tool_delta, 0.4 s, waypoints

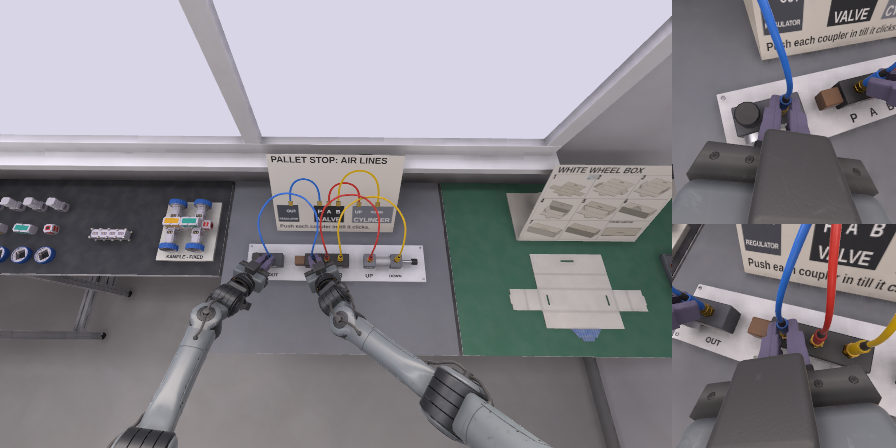R -71 940 241, -32 64 70, 91 0 42, 13. L -221 938 242, 33 63 70, 90 0 -43, 13. Base. Head 0 69. Camera 1021, 0 93 36, 100 0 0

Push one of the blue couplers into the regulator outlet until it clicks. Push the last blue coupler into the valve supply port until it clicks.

R486500505500498500487 L486500505500499500487 B500500500 E499500
